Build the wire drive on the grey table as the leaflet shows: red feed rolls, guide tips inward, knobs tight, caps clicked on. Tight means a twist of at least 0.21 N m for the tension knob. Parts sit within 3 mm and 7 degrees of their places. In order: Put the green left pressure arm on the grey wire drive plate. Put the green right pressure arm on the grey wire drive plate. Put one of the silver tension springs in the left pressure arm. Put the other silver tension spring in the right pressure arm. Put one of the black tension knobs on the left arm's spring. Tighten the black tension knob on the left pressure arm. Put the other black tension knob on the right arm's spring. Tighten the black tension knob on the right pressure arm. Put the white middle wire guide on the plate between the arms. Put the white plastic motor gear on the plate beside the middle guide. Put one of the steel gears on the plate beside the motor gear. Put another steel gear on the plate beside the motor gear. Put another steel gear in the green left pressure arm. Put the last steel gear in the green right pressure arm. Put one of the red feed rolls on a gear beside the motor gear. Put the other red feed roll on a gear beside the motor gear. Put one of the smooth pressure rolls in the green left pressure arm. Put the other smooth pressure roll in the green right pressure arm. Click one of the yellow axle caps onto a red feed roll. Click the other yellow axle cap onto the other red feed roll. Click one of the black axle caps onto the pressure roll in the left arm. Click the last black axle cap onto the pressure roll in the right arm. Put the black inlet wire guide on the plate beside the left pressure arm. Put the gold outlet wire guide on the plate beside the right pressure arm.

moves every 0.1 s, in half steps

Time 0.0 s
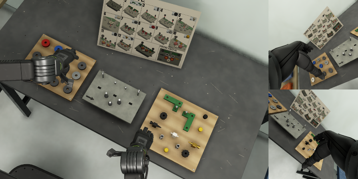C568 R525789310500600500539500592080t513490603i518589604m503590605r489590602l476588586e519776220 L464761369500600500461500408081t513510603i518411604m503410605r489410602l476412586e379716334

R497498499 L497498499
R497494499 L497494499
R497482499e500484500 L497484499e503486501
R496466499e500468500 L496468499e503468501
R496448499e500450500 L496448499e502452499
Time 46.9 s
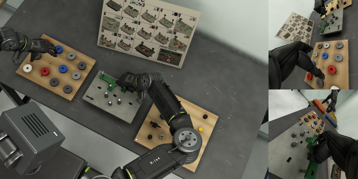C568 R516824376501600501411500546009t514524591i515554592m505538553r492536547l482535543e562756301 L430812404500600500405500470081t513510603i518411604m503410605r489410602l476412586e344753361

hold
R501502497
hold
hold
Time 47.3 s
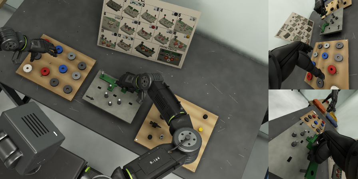C568 R516825376501600501411500546009t514524591i515554592m505538553r492536547l482535543e562757301 L430812404500600500405500470081t513510603i518411604m503410605r489410602l476412586e344753361

hold
hold
R499500496502498499500
R497502497504494499500
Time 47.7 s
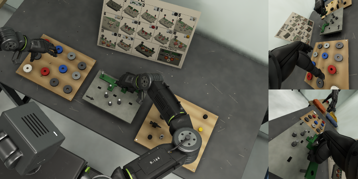C568 R516825376501600502411500546009t514524591i515554592m505538553r492536547l482535543e562757301 L430812404500600500405500470081t513510603i518411604m503410605r489410602l476412586e344753361

R497504499504492499500
R497504499
hold
hold
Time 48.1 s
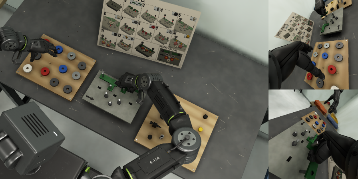C568 R516826376501600503410500543009t514524591i515554592m505538553r492536547l482535543e561757302 L430812404500600500405500470081t513510603i518411604m503410605r489410602l476412586e344753361

R499500496
hold
R500500494
R501498496
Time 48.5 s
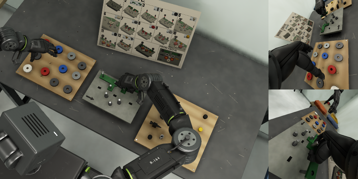C568 R516826376501600503410500543009t514524591i515554592m505538553r492536547l482535543e561758301 L430812404500600500405500470081t513510603i518411604m503410605r489410602l476412586e344753361

R503498497
hold
R502498499
R501498502
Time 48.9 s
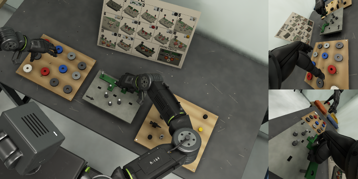C568 R516826376501600503410500543009t514524591i515554592m505538553r492536547l482535543e562758301 L430812404500600500405500470081t513510603i518411604m503410605r489410602l476412586e344753361

hold
R498500501
R497500497
R496498495
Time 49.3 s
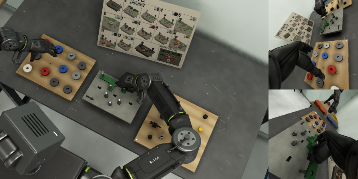C568 R516826377501600503410500543009t514524591i515554592m505538553r492536547l482535543e561758302 L430812404500600500405500470081t513510603i518411604m503410605r489410602l476412586e344753361

R496498493
R498498494
R500498494
R503498495
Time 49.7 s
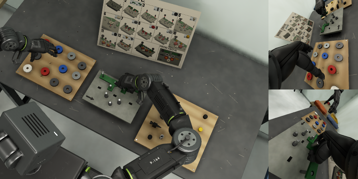C568 R516826376501600503410500543009t514524591i515554592m505538553r492536547l482535543e561758301 L430812404500600500405500470081t513510603i518411604m503410605r489410602l476412586e344753361

R503498497
R504500499
R503500501
R501500502
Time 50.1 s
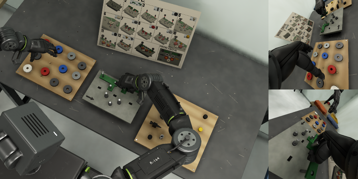C568 R516826376501600503410500543009t514524591i515554592m505538553r492536547l482535543e561758301 L429812404500600500405500469081t513510603i518411604m503410605r489410602l476412586e344753361

hold
R499498498
R499498496
R499500496
hold
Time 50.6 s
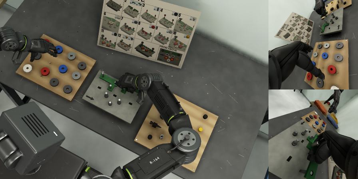C568 R516826376501600503410500543009t514524591i515554592m505538553r492536547l482535543e561758301 L430812404500600500405500470081t513510603i518411604m503410605r489410602l476412586e344753361

hold
hold
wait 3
R501498496497500505500
R501498496492500513500e494506508
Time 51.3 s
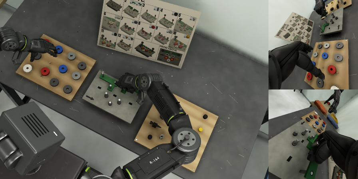C568 R516826376501600503410499543009t514524591i515554592m505538553r492536547l482535543e561758302 L430812404500600500405500470081t513510603i518411604m503410605r489410602l476412586e344753361

R501502496488498514500
R499506496
R499508496
R499506496t500511495i502489493
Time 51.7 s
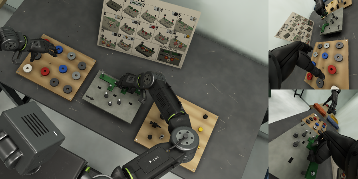C568 R516827376494600497409496542009t514524591i515554592m505538553r492536547l482535543e560760303 L430812404500600500405500470081t513510603i518411604m503410605r489410602l476412586e344752362

R499504496
hold
R501502497
R501502497
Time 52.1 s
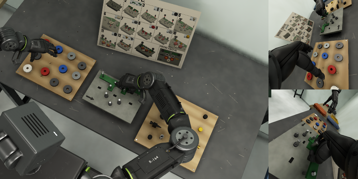C568 R516828376494600497409496542009t514524590i515554591m505538553r492536547l482535543e560760303 L430812404500600500405500470081t513510603i518411604m503410605r489410602l476412586e344752361

R501504497
hold
R499502498
R497502499
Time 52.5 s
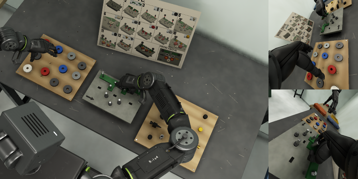C568 R516829376494600497409496542009t514524590i515554591m505538553r492536547l482535543e560760303 L430812404500600500405500470081t513510603i518411604m503410605r489410602l476412586e344752362

R497504499
R499504498
R499504498
R499506498
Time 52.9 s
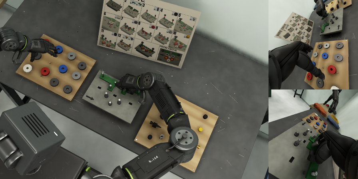C568 R516830376494600497409496542009t514524590i515554591m505538553r492536547l482535543e560761303 L430812404500600500405500470081t513510603i518411604m503410605r489410602l476412586e344752361

R499508498
R501510497
R501510497
R499512498
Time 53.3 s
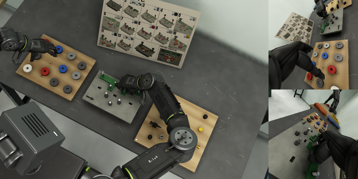C568 R516831376494600497409496542009t514524590i515554591m505538553r492536547l482535543e559762303 L430812404500600500405500470081t513510603i518411604m503410605r489410602l476412586e344752361

R499512498
R499514498502500499500
R499512496503500497500
R499510496505500496500
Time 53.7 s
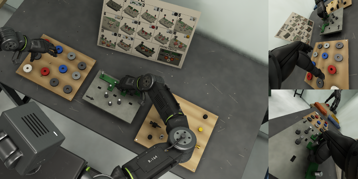C568 R516833376495600498409496542009t514524590i515554591m505538553r492536547l482535543e559763303 L430812404500600500405500470081t513510603i518411604m503410605r489410602l476412586e344752361

R499508496505500496500
hold
hold
hold
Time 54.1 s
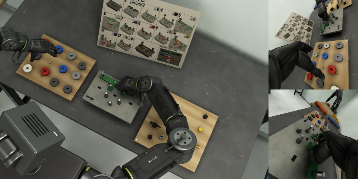C568 R516835376496600500409497542009t514524590i515554591m505538553r492536547l482535543e559764303 L430812404500600500405500470081t513510603i518411604m503410605r489410602l476412586e344752362

hold
R502502499501500497500
R502506499503502495500
R503508501505502494500
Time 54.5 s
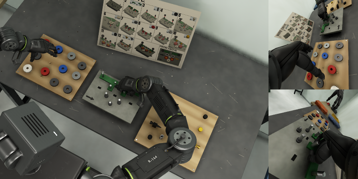C568 R516836376498600501410498543009t514524590i515554591m505538553r492536547l482535543e559764303 L430812404500600500405500470081t513510603i518411604m503410605r489410602l476412586e344752361

R503508501
R503506501
R501504497
R501502496
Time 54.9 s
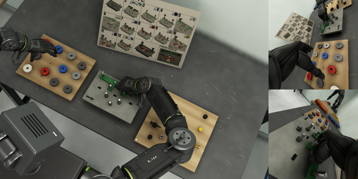C568 R516837376499600502410498543009t514524590i515554591m505538553r492536547l482535543e559764303 L429812404500600500405500470081t513510603i518411604m503410605r489410602l476412586e344752362

R500502494
R500502494
R501502496
R502500499
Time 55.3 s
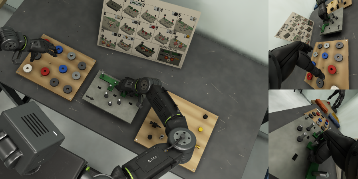C568 R516837376499600502410499543009t514524590i515554591m505538553r492536547l482535543e559764303 L430812404500600500405500470081t513510603i518411604m503410605r489410602l476412586e344752362

R503500501
R503502501
R501506497
R501510496502500499500
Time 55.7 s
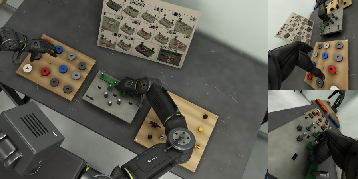C568 R516838376499600502410499543009t514524590i515554591m505538553r492536547l482535543e559765303 L429812404500600500405500470081t513510603i518411604m503410605r489410602l476412586e344752362

R501514496501500497500
R501516496503500497500
R501512497
hold
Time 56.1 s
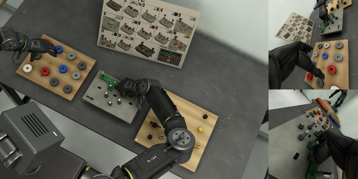C568 R516840376501600503410499543009t514524590i515554591m505538553r492536547l482535543e559766303 L429812404500600500405500470081t513510603i518411604m503410605r489410602l476412586e344752362

R501498497500500500500
hold
hold
hold
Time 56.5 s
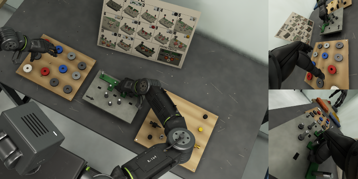C568 R516840376501600503410499543009t514524590i515554591m505538553r492536547l482535543e559766303 L430812404500600500405500470081t513510603i518411604m503410605r489410602l476412586e344753362

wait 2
Rt500506498i501493498
Rt500501500i500499500
Rt500499500i500501500
Rt500498500i500502500
Rt500497500i500502499
Rt500497500i500502500
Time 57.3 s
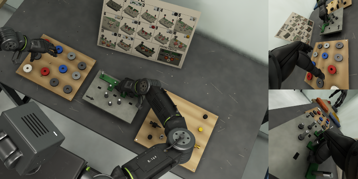C568 R516840376501600503410499543013t514521590i515557591m505538553r492536547l482535543e559766303 L430812404500600500405500470081t513510603i518411604m503410605r489410602l476412586e344752362

Rt499496500i499504500
Rm500499503r500500501l500499502
Rt500498500m500500505r500498505l500499504
Rm500500505r500499504
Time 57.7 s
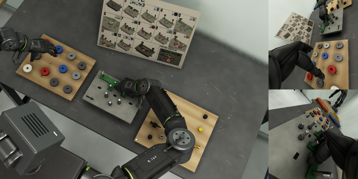C568 R516840376501600503410499543018t513518590i514560591m505537557r492535550l482534545e559766303 L430812404500600500405500470081t513510603i518411604m503410605r489410602l476412586e344752362

R499492498m500500504r500500503
R499480498m500499503r500500502l500500501
R501454497m500499503l500500501
R501416497m500500502r500500502l500500501
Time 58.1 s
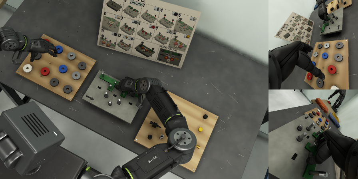C568 R516836376501600503410499543018t514518590i514561591m505536561r492535553l482534547e559764303 L430812404500600500405500470081t513510603i518411604m503410605r489410602l476412586e344752362

R501404497r500499503l501499503
R499428496m500500501
Rl500500501
Rl500500501
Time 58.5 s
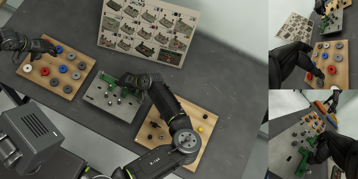C568 R516825376501600503410499543018t514518590i514561591m505536562r492534555l482533550e562758301 L430812404500600500405500470081t513510603i518411604m503410605r489410602l476412586e344752361

hold
hold
Ri500501500
Rt500499503i500503505m500500503
Rt501492510i501511512m499503517
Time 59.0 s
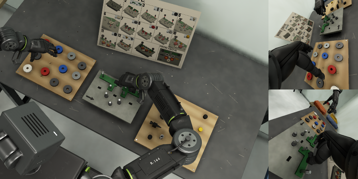C568 R516825376501600503410499543019t514517591i514562592m505536563r492534555l482533550e562758301 L430812404500600500405500470081t513510603i518411604m503410605r489410602l476412586e344752362

Rt500482513i503520513m499519534
Rt500477509i504520507m500540537
Rt499481503i505514501m501543523
Rt499490500i504507499m501534507
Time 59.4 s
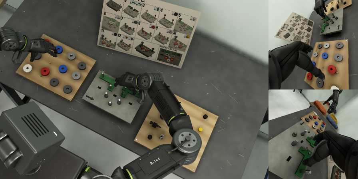C568 R516825376501600503410499543072t514494604i518586605m505572605r492534555l482533550e562758301 L430812404500600500405500470081t513510603i518411604m503410605r489410602l476412586e344752362

R501498497t499496499m501518500
Rm500508500
hold
R503498495500502500500t500507501i500493501m500495500e499494504
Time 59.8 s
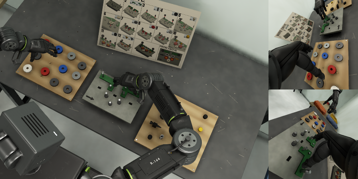C568 R516825376501600503410499543080t513490603i520589604m505589605r492534555l482533550e562758301 L430812404500600500405500470081t513510603i518411604m503410605r489410602l476412586e344752362

R512494484499512503500t500513501i500487501m500489500
R526490469499524503500t500516501i500485501m500488500
R546488446499532503500t500513500i500487500m500488500
R563490426499534503500t500513500i500488500m500488500
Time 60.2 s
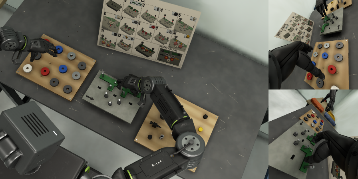C568 R520824373500600502415499552055t513506604i520572605m505576605r492534555l482533550e565755296 L429812404500600500405500470081t513510603i518411604m503410605r489410602l476412586e344753361

R577492411499534503500t500514500i500488500m500488500e540476395
R582496403499534503500t500508500i500489500m500488500
R583498398498536501500i500495500m500490500
R585500398498536501500t500503500i500497500m500495500
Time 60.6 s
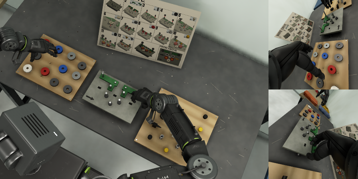C568 R533823358500600502427498568029t513518604i520559605m505561605r492534555l482533550e571752276 L430812404500600500405500470081t513510603i518411604m503410605r489410602l476412586e344752362

R584502400498536501500m500497500
R581504403499534503500t500503499i500497499m500498499l500500499
R574508409499534503500t501510498i499494499m500494499r500500498l500500498
R568512418499534503500t500501500i500501500m500499500r499500500l501500500
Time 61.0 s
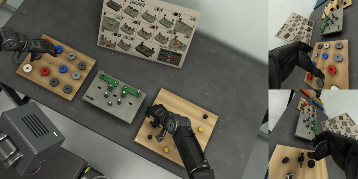C568 R546823342499600502442497582020t513523604i520555605m505556605r492534555l482533549e572751255 L430812404500600500405500470081t513510603i518411604m503410605r489410602l476412586e344752362

R557518429498536501500i500502501m500501501r500500501l500500501
R549522443498536501500t499496501r500500501l500500501
R536528455498536501500i500501500
R526532469499532503500
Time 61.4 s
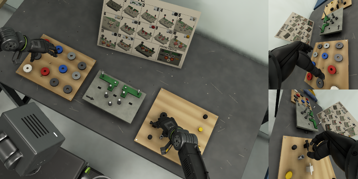C568 R555827332498600502460498592023t513522604i520557606m505557606r492534555l482533550e570751244 L430812404500600500405500470081t513510603i518411604m503410605r489410602l476412586e344752362

R513530481498522501500
R505524490500512500500
R501518496
hold
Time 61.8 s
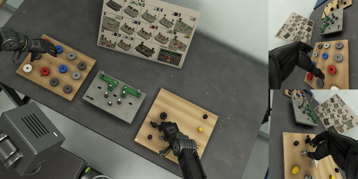C568 R557831329498600502469498595023t513521604i520558605m505557606r492534555l482533550e570752242 L430812404500600500405500470081t513510603i518411604m503410605r489410602l476412586e344753362

R499506498
hold
hold
hold
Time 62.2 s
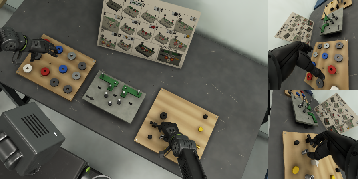C568 R557832329498600502470498595023t513521604i520558605m505557606r492534555l482533550e570752242 L430812404500600500405500470081t513510603i518411604m503410605r489410602l476412586e344752362

R496510499
R496522499501500497500
R496532499
R497536499
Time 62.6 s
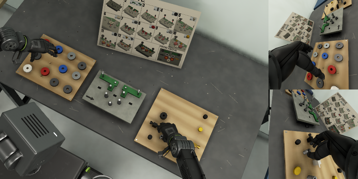C568 R557836329499600502469498595023t513521604i520558605m505557606r492534555l482533550e570753244 L430812404500600500405500470081t513510603i518411604m503410605r489410602l476412586e344752362

R499530498
R499522498
R499512498
hold
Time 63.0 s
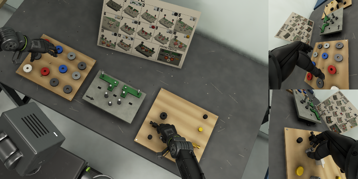C568 R557840329499600502469497595023t513521604i520558605m505557606r492534555l482533550e570754246 L430812404500600500405500470081t513510603i518411604m503410605r489410602l476412586e344752362

hold
Rt500503500i500497500m500497500
Rt500505500i500495500m500494500
Rt500505500i500495500
Rt500505500i500495500m500494500
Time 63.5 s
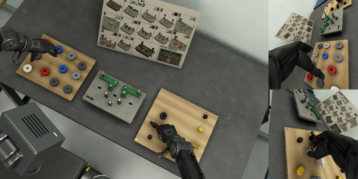C568 R557840329499600502469497595016t513525604i520554605m505553606r492534555l482533550e570754246 L430812404500600500405500470081t513510603i518411604m503410605r489410602l476412586e344752362

Rt500504500i500495500m500495500
Rt500504500i500495500
Rt500503499i500499500m500498499
Rt501508498i499498499m500497498r500500498l500500498
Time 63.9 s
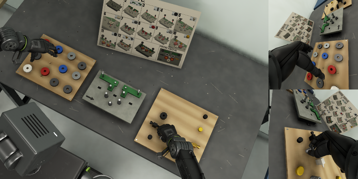C568 R557840329499600502469497595009t513527605i520549606m505549606r492534555l482533550e570754246 L430812404500600500405500470081t513510603i518411604m503410605r489410602l476412586e344752362

Rt501510496i499498498m500496497l501500498
Rt500509497i499497498r500500497l501500498
Rt500507498i499496499m500494498l501500498
Rr500500498
